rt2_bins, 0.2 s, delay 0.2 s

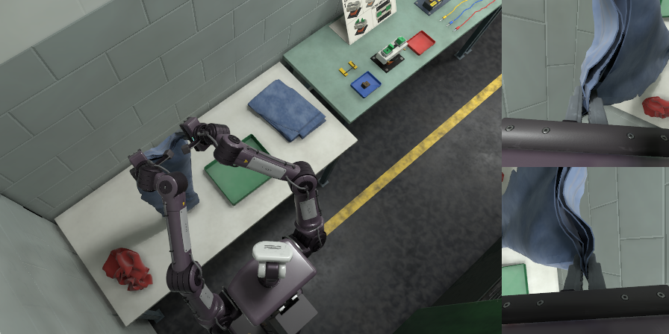R 611 -54 886, 68 31 -67, 70 1 71, 7. L 614 108 887, 67 -8 -74, -74 0 -67, 7. Base. Camera -27 168 2206, 27 -24 -93, -63 -77 1

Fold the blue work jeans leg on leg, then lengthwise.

0 128 128 128 128 128 128 243 128 128 128 128 128 128 243 128 128 128
